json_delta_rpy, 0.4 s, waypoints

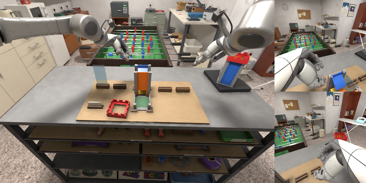R 632 -249 248, 38 43 -82, 73 -69 -3, 38, tips 14 24 134, 26 78 135, 7 78 135, -11 43 72. L 747 50 212, -2 -57 -82, -100 7 -2, 30, tips 15 -28 134, 25 -74 136, 7 -74 135, -11 -43 71. Camera 142 -1 484, 78 0 -63, 0 -100 0

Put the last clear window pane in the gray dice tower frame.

{"right": {"position": {"x": 0.1, "y": 1.0, "z": 0.2}, "rotation": {"roll": -0.1, "pitch": 0.0, "yaw": 0.0}, "thumb": {"thumb_x": 0.4, "thumb_y": 0.7, "thumb_z": -0.1}, "index": {"index_x": -0.5, "index_y": 0.6, "index_z": 0.0}, "middle": {"middle_x": 0.0, "middle_y": 0.6, "middle_z": 0.1}, "ring": {"ring_x": 0.0, "ring_y": 0.0, "ring_z": 0.1}}, "left": {"position": {"x": 8.6, "y": 153.3, "z": -23.9}, "rotation": {"roll": 1.0, "pitch": 0.9, "yaw": 2.2}, "thumb": {"thumb_x": -0.1, "thumb_y": 0.7, "thumb_z": -0.6}, "index": {"index_x": 0.0, "index_y": 0.1, "index_z": 0.0}, "middle": {"middle_x": 0.0, "middle_y": -0.8, "middle_z": -0.1}, "ring": {"ring_x": 0.0, "ring_y": 0.0, "ring_z": 0.1}}}
